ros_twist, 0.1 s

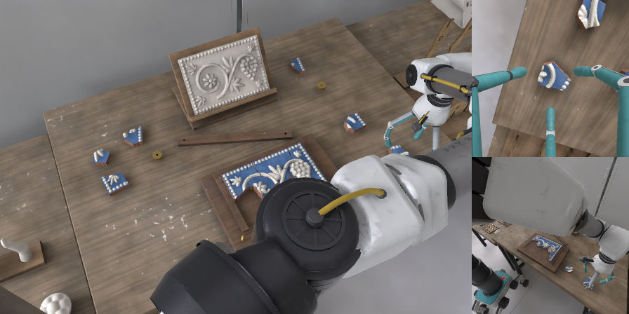R 95 -836 69, 0 0 -100, 91 -42 0, 85, tips 0 -49 199, 42 24 199, -42 25 199. Base. Camera -50 -49 997, 40 -37 -84, -68 -74 0

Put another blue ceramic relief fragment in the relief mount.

twist: {linear: {x: 0.000, y: 0.001, z: -0.047}, angular: {x: 0.00, y: 0.00, z: 0.05}}
gripper: {position: 0.079}
thumb: {thumb_x: 0.000, thumb_y: 0.020, thumb_z: 0.000}
index: {index_x: -0.016, index_y: -0.015, index_z: 0.000}
middle: {middle_x: 0.020, middle_y: -0.011, middle_z: 0.000}
cmd_vel: {linear: {x: 0.000, y: 0.000}, angular: {z: 0.00}}
